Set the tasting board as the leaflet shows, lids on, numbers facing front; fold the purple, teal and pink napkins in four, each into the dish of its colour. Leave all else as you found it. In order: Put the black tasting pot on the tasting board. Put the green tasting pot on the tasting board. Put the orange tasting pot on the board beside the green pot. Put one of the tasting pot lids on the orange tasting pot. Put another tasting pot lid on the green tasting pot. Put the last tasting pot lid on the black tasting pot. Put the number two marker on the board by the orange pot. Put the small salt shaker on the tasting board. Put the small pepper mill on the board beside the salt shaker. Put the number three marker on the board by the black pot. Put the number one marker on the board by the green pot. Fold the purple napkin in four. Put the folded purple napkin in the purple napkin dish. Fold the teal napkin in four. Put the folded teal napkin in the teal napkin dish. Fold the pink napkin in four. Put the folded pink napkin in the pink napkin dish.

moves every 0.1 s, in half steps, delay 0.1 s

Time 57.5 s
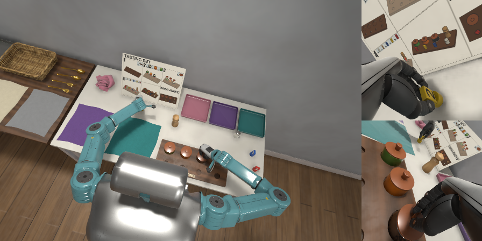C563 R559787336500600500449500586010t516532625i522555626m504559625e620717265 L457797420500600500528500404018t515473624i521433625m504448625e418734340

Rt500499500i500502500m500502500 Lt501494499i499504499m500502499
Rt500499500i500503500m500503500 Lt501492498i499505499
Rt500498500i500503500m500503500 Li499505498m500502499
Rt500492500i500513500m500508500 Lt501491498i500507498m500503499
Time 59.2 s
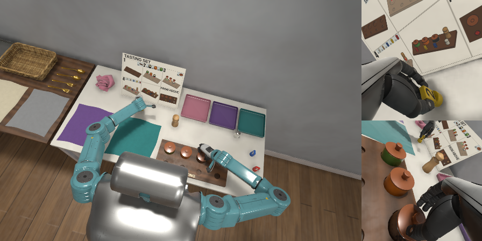C563 R559786336500600500449500586042t515518625i521575626m504576626e620717265 L457796420500600501528500404014t515471624i521433625m504453624e418734340

R503472499 L498440496
R504464500 L500420493
R511458504t500499500 L506408485497504501500e473462510
R522462513500504500500 L522420467497516501500e469468505
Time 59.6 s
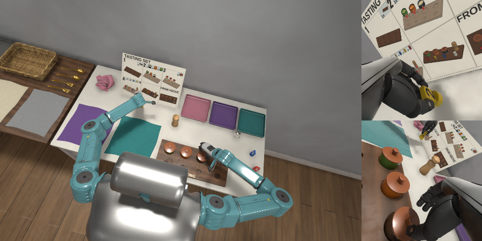C563 R560780336500600500449500586042t515518625i521575626m504576626e621715264 L457782419500600501528501404014t515471624i521433625m504453624e414730341

R533472522500506500500i500501500m500501500 L536442447499526502500e466480499
R539486525499506502500t500499500 L546470434500532500500
R540494526500506500500t500499500i500502500m500502500 L548490431498536499500
R542498527500506500500 L547500432497536501500m500499500
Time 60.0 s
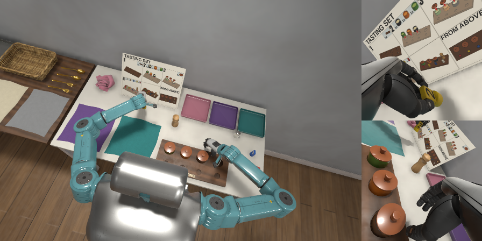C563 R566775340500600500452500588044t515518625i522576626m504576626e622712263 L465771408500600501509501400014t515471624i521433625m504453624e407725341

R542498527500506500500t500498500 L546500434497536501500
R540500526500508500500 L547502437498536499500
R539502525500508500500i500501500m500501500 L547502437498536499500
R539502525500506500500 L544502438500536500500m500501500
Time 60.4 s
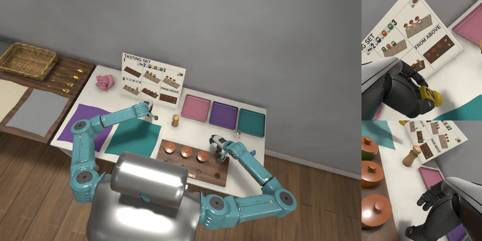C563 R575775346500600500457500590047t515516625i522577626m504578626e622711263 L475771394500600500482500402014t515471624i521433625m504452624e404727339

R539500525501506498500t500499500 L543500439500536500500
R537500524501506498500 L542500441498536499500e497498501
R537500524500506500500t500498500i500502500m500501500 L542500441498536499500e501496503
R537500524500506500500 L541500443498536499500
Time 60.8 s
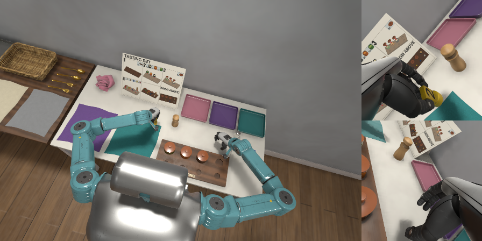C563 R583775351500600500461500592048t515515625i522578626m504578626e621711265 L484771381500600500457500410014t515471624i521433625m504453624e403728339

R537498524500506500500m500502500 L543500444500536500500
R535500523500506500500 L542500441500536500500
R535500523501506498500t500499500 L542500441498536499500
R537500524501506498500 L541500443498538499500
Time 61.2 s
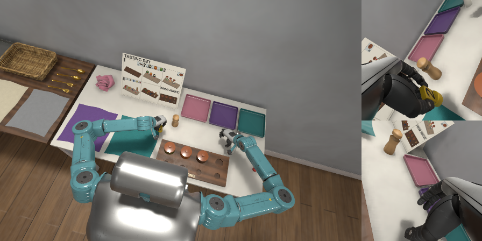C563 R590775356500600500465500594051t515514625i522580626m504580626e621712267 L493771369500600501435500424014t515471624i521433625m504453624e404729339

R537500524500506500500t500499500i499501500m500501500 L541502443499536502500
R537500524500506500500 L542500441500536500500
R535500523500506500500t500498500i500502500m500501500 L544500442500536500500
R537500524500506500500 L542500441498536499500
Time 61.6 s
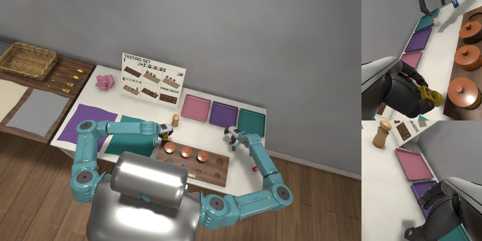C563 R598775361500600500469500595053t515513625i521580626m504581626e620713269 L502771357500600501417500444014t515471624i521433625m504453624e408730340

R537500524501506498500m500501500 L542500441498536499500
R539500525501506498500 L543500439500536500500e534494509
R539500525500506500500t500499500i500501500m500502500 L546500439500536500500
R539500525500506500500 L547500437500536500500
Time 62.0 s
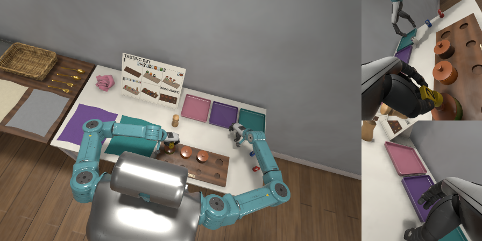C563 R606775366500600500473500596055t515512625i521582626m504582626e619714273 L511771344500600501405500468014t515471624i521433625m504453624e415730342

R540500526501508498500t500498500i500502500 L545500436498536499500
R540500526501508498500 L546500434498536499500
R540502526500506500500m500501500 L546502434499536502500
R539504525500506500500 L547508437500534500500
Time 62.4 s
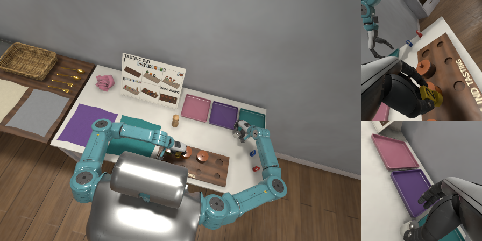C563 R614775372500600500478500597058t515510625i521583626m504583626e617715278 L521771330500600500400500494014t515471624i521433625m504453624e424730343

R534508525500506500500 L544516442498530499500
R526518520 L529538459498520499500
R517526515501502498500 L516554477500510500500
R508532510501502498500 L505562491500504500500
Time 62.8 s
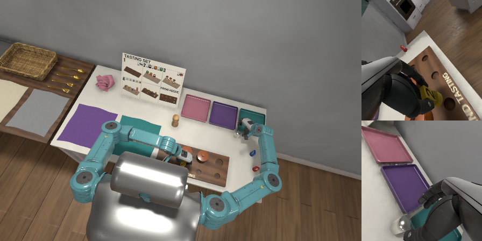C563 R621778377499600500481500598059t515510625i521584626m504584626e614717284 L529777320500600500401500512014t515471624i521433625m504453624e435732342

R503528506 L502560497
R502522504 L498548499
R501514503 L499530502
R499508502 L499514502
